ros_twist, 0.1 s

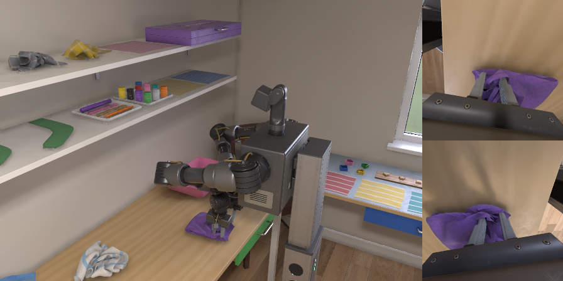R 284 -90 44, 8 18 -98, -99 -6 -9, 30. L 277 41 44, 10 -17 -98, 99 6 9, 30. Base. Camera -373 1420 1152, 42 -82 -38, -89 -46 2

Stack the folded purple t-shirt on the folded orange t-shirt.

right_twist: {linear: {x: -0.060, y: -0.004, z: -0.002}, angular: {x: -0.02, y: 0.15, z: 0.00}}
right_gripper: {position: 0.030}
left_twist: {linear: {x: -0.061, y: -0.001, z: 0.006}, angular: {x: -0.04, y: 0.10, z: 0.01}}
left_gripper: {position: 0.030}
cmd_vel: {linear: {x: 0.000, y: 0.000}, angular: {z: 0.00}}
